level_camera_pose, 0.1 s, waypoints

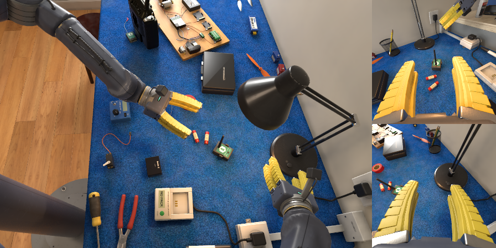R 317 665 201, 22 59 78, 91 16 -38, 70. L 55 666 358, 89 29 -34, -35 0 -94, 81. Camera 811, 4 89 46, 100 -5 0
R579666300522559578591516462070 L514667339589529466465500406081

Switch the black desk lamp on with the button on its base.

done
